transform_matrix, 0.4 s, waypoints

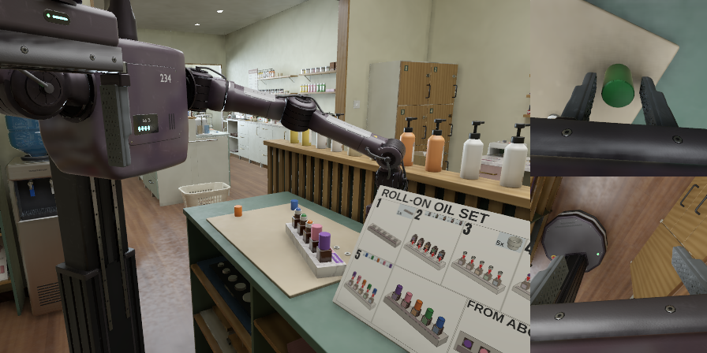R 402 -401 426, 0 0 -100, 0 -100 0, 110. L 579 436 39, 0 0 -100, 95 -31 0, 45. Base. Camera 666 -571 478, -42 88 -23, 90 43 -1
right matrix: 1.000 -0.001 -0.002 0.402 -0.001 -1.000 0.001 -0.401 -0.002 -0.001 -1.000 0.426; gripper: 0.110
left matrix: 0.309 0.951 -0.004 0.579 0.951 -0.309 0.000 0.436 -0.001 -0.004 -1.000 0.039; gripper: 0.045
base: 0.000 0.000 0.000

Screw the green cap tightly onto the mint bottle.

right matrix: 1.000 -0.001 -0.001 0.402 -0.001 -1.000 0.001 -0.401 -0.001 -0.001 -1.000 0.426
left matrix: 0.309 0.951 -0.002 0.579 0.951 -0.309 0.001 0.436 0.000 -0.002 -1.000 0.039; gripper: 0.022
